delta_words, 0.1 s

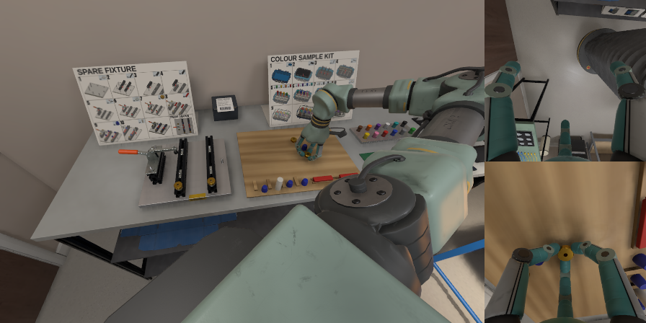R 260 529 502, 0 100 0, -63 0 -78, 20, tips 0 -18 146, 16 9 146, -14 8 146. L -437 229 -95, 0 100 0, 73 0 68, 142, tips 0 82 147, 71 -41 147, -71 -41 147. Base. Head -43 49. Camera 552, 0 75 66, 100 0 0

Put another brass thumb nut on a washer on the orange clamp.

R right 0 close 15t500512495i484491491m515492492 L right 0 tipaway 0 B500500500
